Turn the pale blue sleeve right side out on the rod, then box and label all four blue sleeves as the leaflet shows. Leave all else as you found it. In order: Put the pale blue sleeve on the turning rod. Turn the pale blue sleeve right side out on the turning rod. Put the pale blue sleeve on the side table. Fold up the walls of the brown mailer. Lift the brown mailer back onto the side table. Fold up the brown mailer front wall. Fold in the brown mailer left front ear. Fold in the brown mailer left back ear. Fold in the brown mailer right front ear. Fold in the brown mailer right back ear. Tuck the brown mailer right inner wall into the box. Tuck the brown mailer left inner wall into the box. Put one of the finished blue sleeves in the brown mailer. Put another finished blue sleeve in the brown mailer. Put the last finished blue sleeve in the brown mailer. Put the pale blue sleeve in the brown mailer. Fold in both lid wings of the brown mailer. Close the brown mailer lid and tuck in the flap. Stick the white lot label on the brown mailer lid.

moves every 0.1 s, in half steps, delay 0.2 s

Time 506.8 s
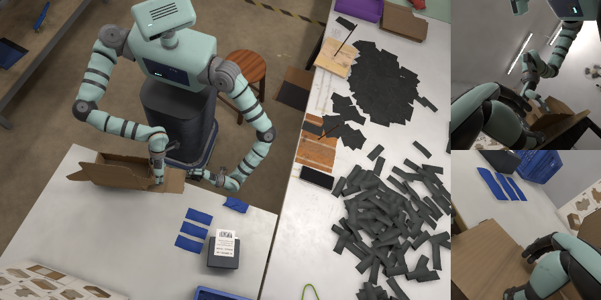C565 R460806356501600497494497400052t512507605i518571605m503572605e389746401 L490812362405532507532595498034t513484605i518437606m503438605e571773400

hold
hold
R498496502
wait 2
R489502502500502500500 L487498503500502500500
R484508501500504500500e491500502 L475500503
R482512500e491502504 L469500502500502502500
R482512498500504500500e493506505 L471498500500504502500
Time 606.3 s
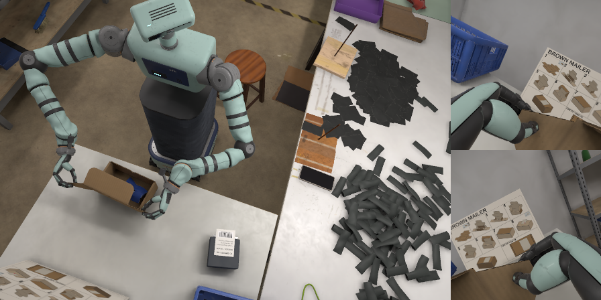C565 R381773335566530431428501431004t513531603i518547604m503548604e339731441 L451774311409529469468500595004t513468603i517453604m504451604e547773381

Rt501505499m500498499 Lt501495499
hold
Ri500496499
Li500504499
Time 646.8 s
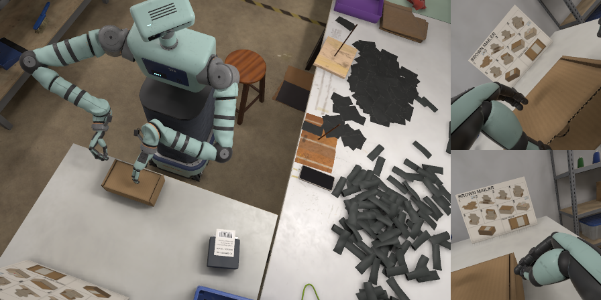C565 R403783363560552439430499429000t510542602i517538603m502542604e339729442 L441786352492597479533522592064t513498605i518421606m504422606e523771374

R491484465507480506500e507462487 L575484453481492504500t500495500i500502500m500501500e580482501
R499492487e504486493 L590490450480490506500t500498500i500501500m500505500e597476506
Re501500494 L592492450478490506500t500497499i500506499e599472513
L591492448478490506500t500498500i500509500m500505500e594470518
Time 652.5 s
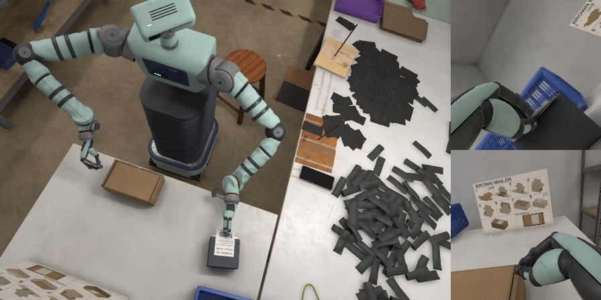C565 R401780355567557452441501419000t510542602i517538603m502542604e339721441 L529794296493553415505585552000t513463603i518451605m504450605e577756394

Lt500492497i499507498m500505498
L500500502500500500500t501491497
Li499508498
Lt501492497i500508497
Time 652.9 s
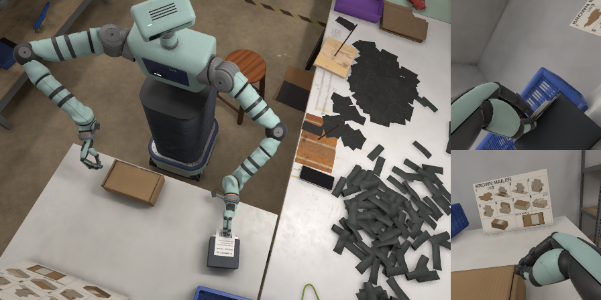C565 R401780356567557452441501419000t510542602i517538603m502542604e339721441 L529794296493552415505585552000t513463603i518451605m504450605e577756394

Lm500506498
hold
hold
L502496511
L503492517500500500500
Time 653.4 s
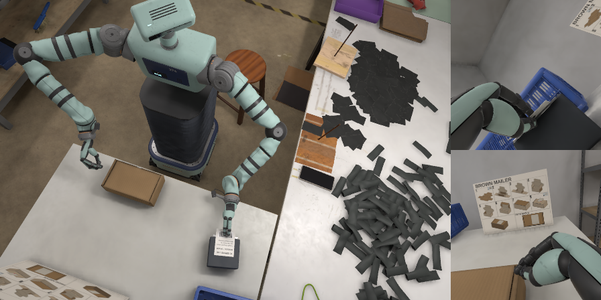C565 R401780356567557452441501419000t510542602i517538603m502542604e339721441 L529794296493552415505585552000t513462603i518451605m503450605e577756394

L501490523498500502500e507490504
L502486527e507490506
L502484527i499508497m501506497
L502486519t500492497
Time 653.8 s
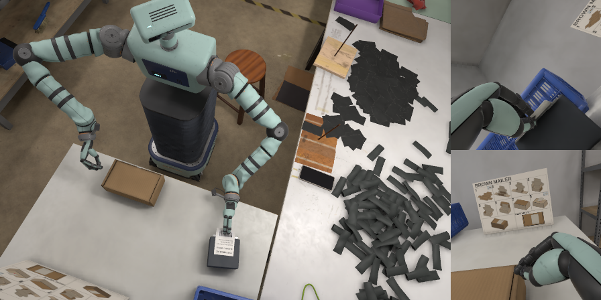C565 R401780355567557452441501419000t510542602i517538603m502542604e339721442 L530793299493551415505586551000t513462603i518453604m503452605e579754395

L501488516498500502500m500504498
L498484518
L499480522
L502476527
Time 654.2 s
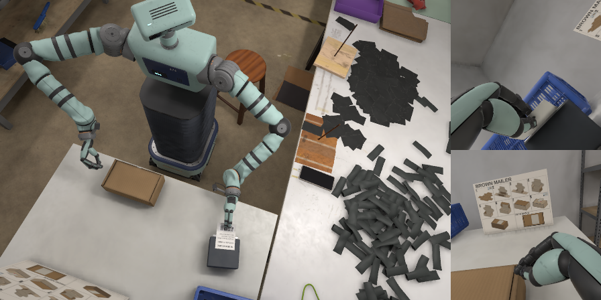C565 R401781355567557452441501419000t510542602i517538603m502542604e340721441 L530790303492551414504586550000t513462603i517453604m503453604e581753397

L504472529
L502472529
L499472526
L497470526
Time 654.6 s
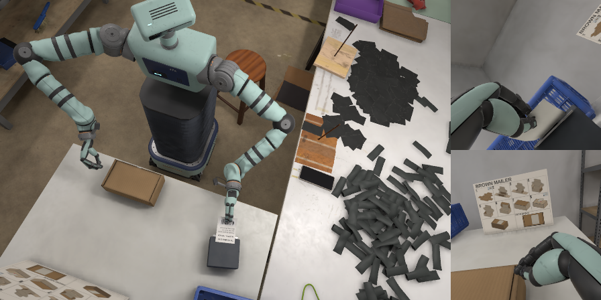C565 R401780356567557452441501419000t510542602i517538603m502542604e340721441 L530785309492551414504586550000t513462603i517453604m503453604e585748400

L489466524e506478499
L479462520
L470456516
L466454515
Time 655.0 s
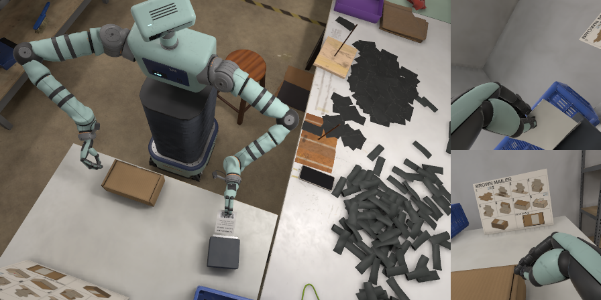C565 R401780356567557452441501419000t510542602i517538603m502542604e339721441 L529780313492551414504586550000t513462603i517453604m503453604e587744401

L477470512
hold
hold
hold
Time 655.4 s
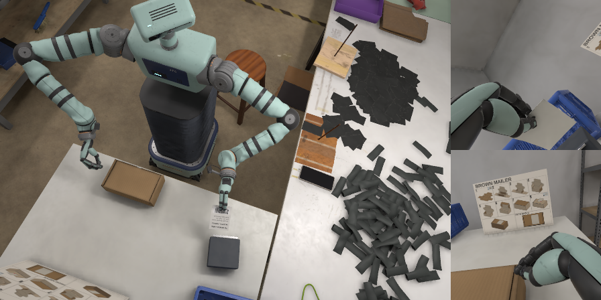C565 R401780356567557452441501419000t510542602i517538603m502542604e339721441 L523773316492550414504586550000t513462603i517453604m503453604e586742400

L457488520500504500500
L415478535502506498500e475534474
L400474538502508498500e466540466
L403480535502510498500e458548465
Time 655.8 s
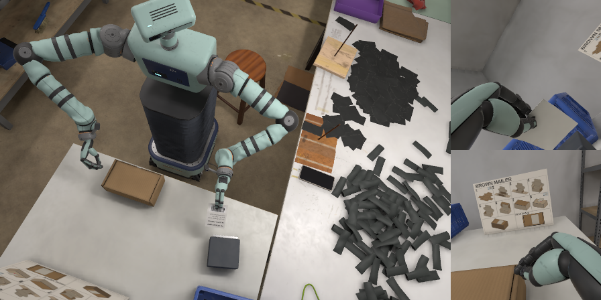C565 R401780355566557452441501419000t510542602i517538603m502542604e339721441 L514771319491551415505586551000t513462603i517453604m503453604e584746398

L403486533502510498500e453554463
R502498498 L405488535502510498500e442554463
R513506488498496500500e511502478 L404488539504510499500e436554466
R523514476498490500500e518504461 L405492541504508499500e429556467
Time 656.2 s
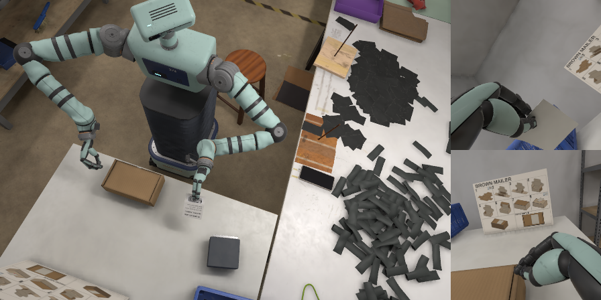C565 R401781355567557452441501419000t510542602i517538603m502542604e340721441 L492768326486553416510585552000t513462603i517453604m503453604e574758390

R529516471500488500500e521504457 L408496540502508498500e423552469
R526516473500488500500e523506460 L409500536502508498500e419548475
R521516480500492500500e519506467 L405500535502508498500e412544479
R513516488500496500500e516510475 L400500538502508498500e406540482
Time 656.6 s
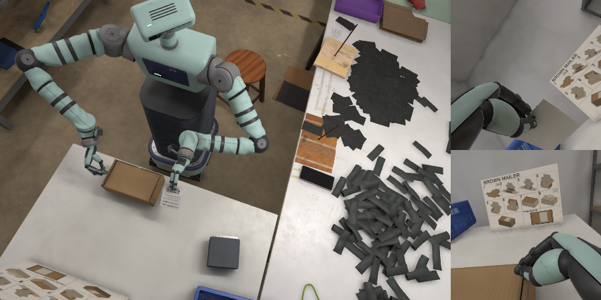C565 R406784350570556456447501415000t510542602i517538603m502542604e343722435 L474767334482555418514583553000t513462603i517453604m503453604e561767385

R505516495e510510484 L401502544502508498500e404536488
R502514500500498500500e506508489 L406504548502508498500e407532495
R502506502e503506495 L410504546502508500500e410526499
Re503504497 L416504541502508500500e418518503
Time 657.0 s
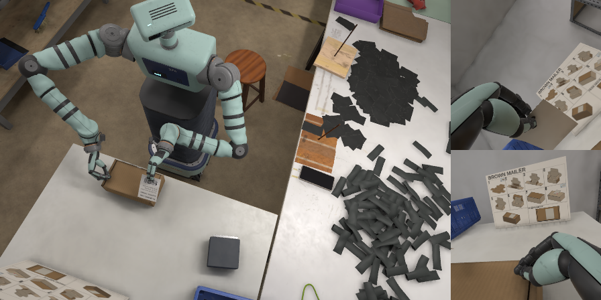C565 R409789347572556459450501413000t510542602i517538603m502542604e346723429 L449769344479557421518582554000t513462603i517454604m503453604e535778381

L429508534e431514506
R502502502500500500500 L445514527e447510509
L459520520500502500500
L468520516
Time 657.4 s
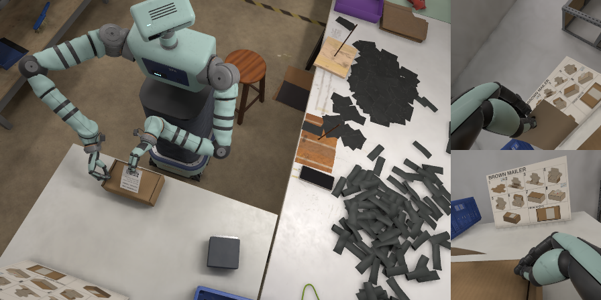C565 R409789347572556459450500413000t510542602i517538603m502542604e346723429 L435771350476558422520582554000t513462603i517454604m503453604e522781382

L482512508
hold
L500496500502502500500
L502496500
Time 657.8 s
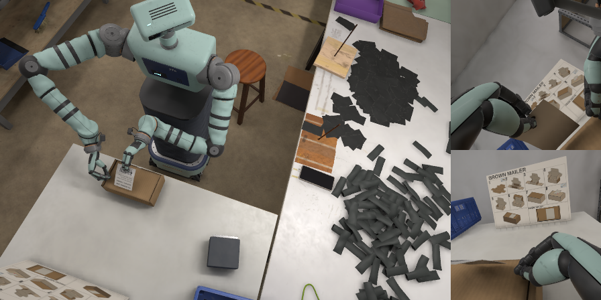C565 R409789347572556459450500413000t510542602i517538603m502542603e346724429 L429775353476558422520582554000t513462603i517454604m503453604e515783385

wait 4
R502504502
hold
hold
R502506502
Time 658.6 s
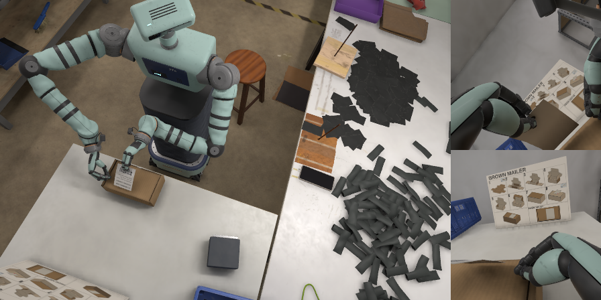C565 R409789347572556458450500413000t510542602i517538603m503541603e346724429 L429774353475558423521581555000t513462603i517454604m503453604e515783385

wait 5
L498504498t500492497m501504498
L497512495
L499516496
L500518500502500498500
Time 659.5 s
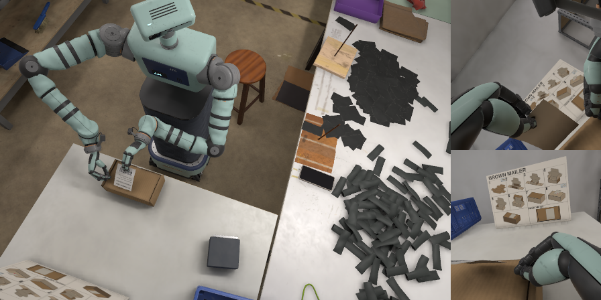C565 R409789347572556458450500413000t510542602i517538603m503541603e346724429 L428776353475558423521581555000t513462604i517454604m504453604e515783385

L503518507506500499500
L504518511509500498500
L503520513509500498500e501506506
L502522511509500498500
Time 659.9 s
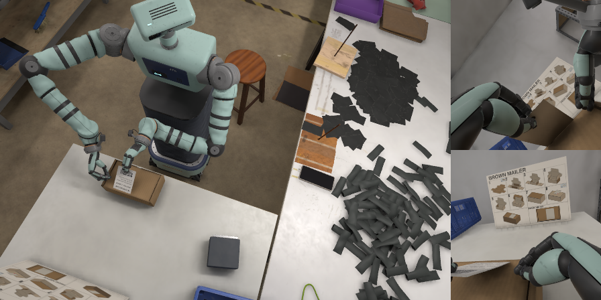C565 R409789347572556458450500413000t510542602i517538603m503541603e346724429 L428780353476561424521579557000t513462604i517454604m504454604e516785387

L502520509509500498500
L503518507509500496500
L503518505509500496500
L503516505509500498500
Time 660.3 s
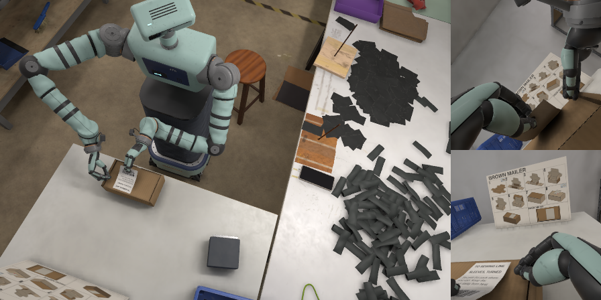C565 R409789347572556458450500413000t510542602i517538603m503541603e346724429 L429785355477565428522576561000t513462604i517454604m504454604e516786388

L503508503
hold
L502498500
hold
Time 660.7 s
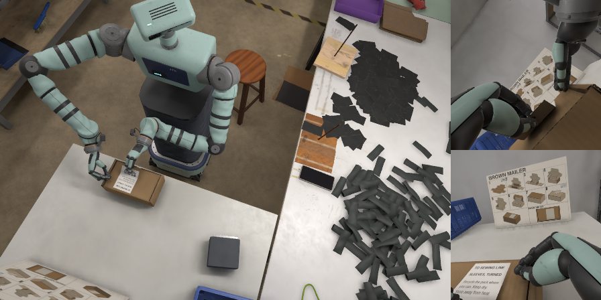C565 R409789347572556458450500413000t510542602i517538603m503541603e346724429 L429788356478570432524572565000t513463604i517454604m504454604e517788389

L500498500502500498500t500494498i500505499m500503499
L499494496513500497500t500498499i500502499m500501499
L498490491526498493500t500501500i500499500m500499500e484498499
L498488489531498490500t500501500i500498500m500498500
